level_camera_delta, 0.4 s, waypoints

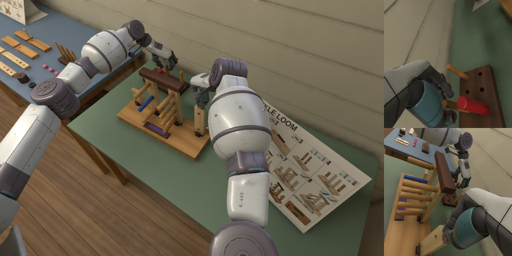R 17 629 572, -1 100 -1, -46 0 89, 0, tips 20 51 153, 25 63 155, 9 56 78. L -160 741 951, 3 96 30, -99 -1 11, 28, tips 21 -34 153, 33 -82 155, 9 -82 155. Base. Camera 1637, -2 81 59, 100 3 0

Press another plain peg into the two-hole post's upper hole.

R503521503500500500500t505527489i505473487m500500500 L500501500500500500484t500493500i500510500m500510500 B500500500
